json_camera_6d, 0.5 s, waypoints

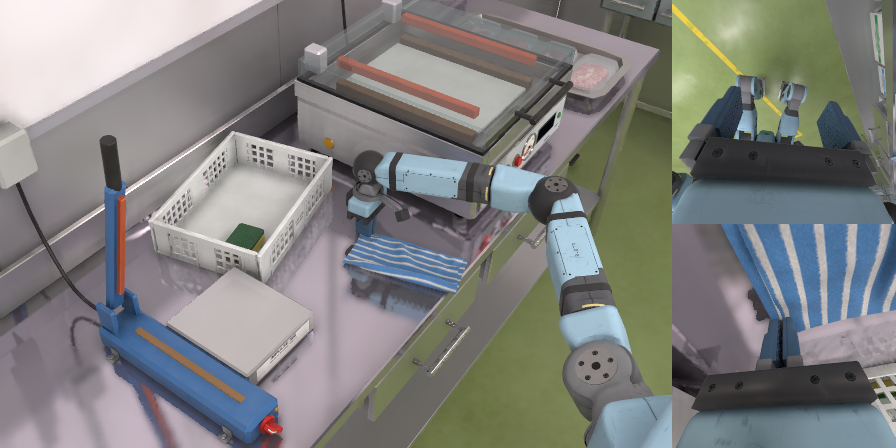R 69 11 1810, -4 78 63, -51 53 -68, 3. L -38 491 1015, -1 75 66, -15 -66 74, 94. Camera 2071, 1 -75 -66
{"right": {"position": [0.069, 0.011, 1.810], "rotation": [0.860, 0.342, -0.378, -0.508, 0.525, -0.682], "gripper": 0.003}, "left": {"position": [-0.038, 0.491, 1.015], "rotation": [-0.989, 0.091, -0.115, -0.146, -0.656, 0.740], "gripper": 0.094}}

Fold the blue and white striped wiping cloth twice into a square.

{"right": {"position": [0.068, 0.002, 1.802], "rotation": [0.863, 0.336, -0.376, -0.504, 0.531, -0.681], "gripper": 0.027}, "left": {"position": [-0.039, 0.491, 1.015], "rotation": [-0.989, 0.091, -0.115, -0.146, -0.656, 0.740], "gripper": 0.094}}
